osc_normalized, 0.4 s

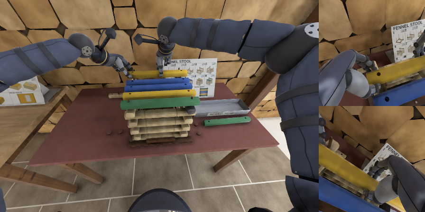R 646 -15 301, 0 0 -100, 100 7 0, 28, tips 15 24 124, 24 67 125, 6 67 126, -10 40 59, -21 40 54. L 636 141 301, 3 -53 -85, -100 -7 0, 28, tips 15 -23 125, 24 -66 126, 6 -67 125, -10 -40 59, -21 -40 54. Base. Head -1 45. Camera 132 -1 567, 71 -1 -71, -2 -100 0

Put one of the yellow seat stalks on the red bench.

[0.000, -0.004, 0.245, 0.000, 0.000, 0.000, 0.72, 0.000, 0.000, 0.000, 0.000, 0.000, 0.000, 0.000, 0.000, 0.000, 0.001, 0.006, -0.007, -0.003, 0.009, -0.013, 0.000, 0.002, 0.241, 0.000, 0.000, 0.000, 0.73, 0.000, 0.000, 0.000, 0.000, 0.000, 0.000, 0.000, 0.000, 0.000, 0.000, -0.005, -0.009, -0.002, -0.005, -0.009, 0.000, 0.000, 0.000, 0.000, 0.000]
